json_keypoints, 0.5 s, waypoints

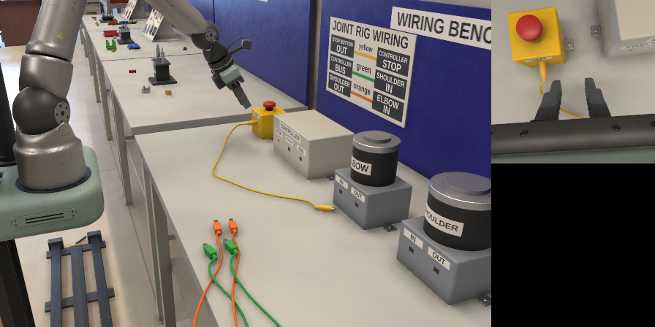R 568 170 132, 48 -1 -88, -4 -100 0, 30. Base. Camera 129 -1089 524, 30 86 -40, 94 -33 -1
{"arm": {"points": [509.9, 171.6, 237.6, 568.7, 194.6, 132.6, 566.9, 145.1, 132.4]}, "base": [0.0, 0.0, 0.000]}

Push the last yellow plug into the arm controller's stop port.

{"arm": {"points": [506.7, -5.6, 213.6, 569.5, 4.9, 108.9, 558.1, -43.3, 108.9]}}
